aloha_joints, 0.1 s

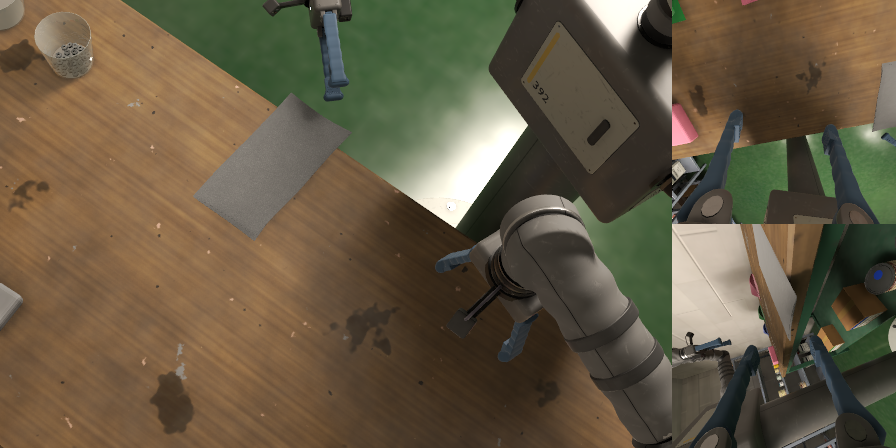R joints 101 112 -143 121 -34 55 -42, 283 -298 32, 36 90 -26, -15 -22 -96, 80. L joints 102 45 -73 124 -118 135 -146, 379 170 258, 0 0 -100, 3 -100 0, 124. Camera 775 247 1261, -27 -25 -93, -85 52 11
[1.778, 0.789, -1.266, 2.156, -2.064, 2.354, -2.543, 1.00, 1.770, 1.954, -2.494, 2.113, -0.590, 0.959, -0.731, 0.65]

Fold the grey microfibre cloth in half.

[1.778, 0.789, -1.267, 2.155, -2.064, 2.355, -2.544, 1.00, 1.657, 1.784, -2.557, 2.057, -0.237, 0.937, -0.984, 0.65]
